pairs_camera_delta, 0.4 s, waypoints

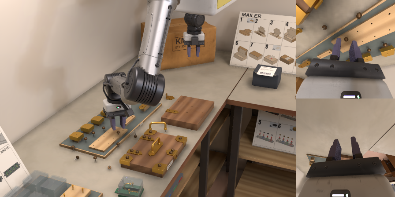R 220 -221 2100, 1 91 42, 100 -3 4, 30. L -115 99 1634, 1 90 43, -94 15 -30, 26. Base. Camera 1648, -1 -90 -43

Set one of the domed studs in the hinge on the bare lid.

R: position x=+0 y=+0 z=+0 rotation rx=+0.0 ry=-0.1 rz=+0.0 | L: position x=-1 y=+19 z=+9 | base forward=+0 left=+0 turn_left=+0.0
